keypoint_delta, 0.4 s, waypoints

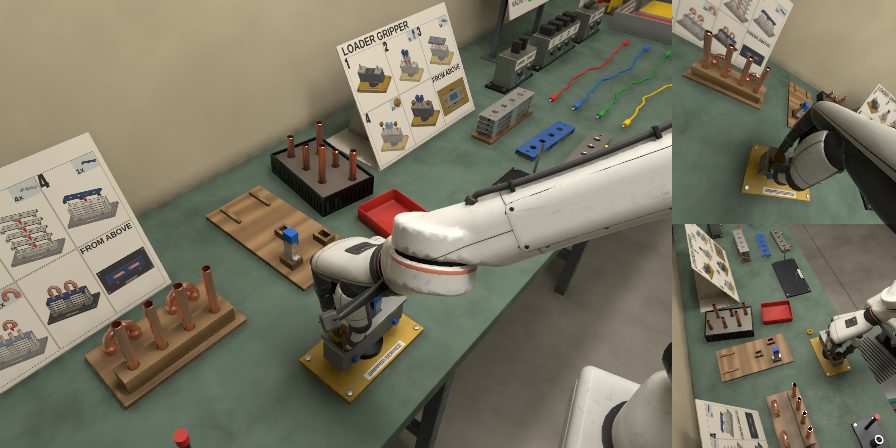R 14 617 475, 0 100 0, -51 0 86, 11, tips 22 44 177, 22 90 179, 9 62 106, -14 57 94, -30 56 84. Base. Camera 724, 1 66 75, 100 -1 0

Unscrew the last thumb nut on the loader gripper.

R500500500495500509506500490t504540484i507459482m500499495r500500496l501500496 B500500500
